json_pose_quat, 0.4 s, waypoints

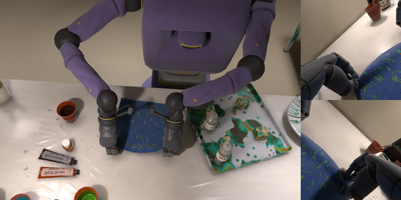R 645 -275 15, -3 1 -100, 100 0 -3, 18, tips 16 14 105, 26 48 106, 7 48 106. L 649 -76 26, 0 -1 -100, -100 -2 0, 0, tips 17 -25 105, 26 -39 106, 7 -39 106. Camera 1052 -110 949, -56 -4 -83, -7 100 0
{"right": {"position": [0.645, -0.275, 0.015], "rotation": [0.013, -0.706, -0.708, 0.008], "gripper": 0.018, "thumb": [0.016, 0.014, 0.105], "index": [0.026, 0.048, 0.106], "middle": [0.007, 0.048, 0.106]}, "left": {"position": [0.649, -0.076, 0.026], "rotation": [0.005, 0.716, -0.698, 0.004], "gripper": 0.000, "thumb": [0.017, -0.025, 0.105], "index": [0.026, -0.039, 0.106], "middle": [0.007, -0.039, 0.106]}}

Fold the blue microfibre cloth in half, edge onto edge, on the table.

{"right": {"position": [0.644, -0.276, 0.012], "rotation": [0.011, -0.706, -0.708, 0.008], "gripper": 0.012, "thumb": [0.017, 0.015, 0.105], "index": [0.026, 0.041, 0.106], "middle": [0.007, 0.041, 0.106]}, "left": {"position": [0.650, -0.076, 0.026], "thumb": [0.020, -0.054, 0.094], "index": [0.026, -0.022, 0.095], "middle": [0.007, -0.030, 0.101]}}
